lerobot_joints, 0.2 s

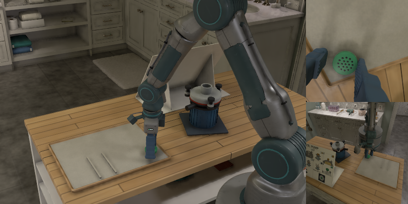R joints -24 29 121 -15 25 156, 476 169 33, 12 -7 -99, 87 -47 14, 57. Torso joints 185. Camera -511 624 805, 80 -37 -48, -41 -91 2
{"j1.pos": -24.1, "j2.pos": 29.2, "j3.pos": 121.1, "j4.pos": -15.2, "j5.pos": 25.3, "j6.pos": 156.0, "grip.pos": 63, "t1.pos": 184.8}

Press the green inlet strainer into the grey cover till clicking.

{"j1.pos": -24.2, "j2.pos": 29.1, "j3.pos": 121.0, "j4.pos": -15.2, "j5.pos": 25.5, "j6.pos": 156.0, "grip.pos": 42, "t1.pos": 184.9}
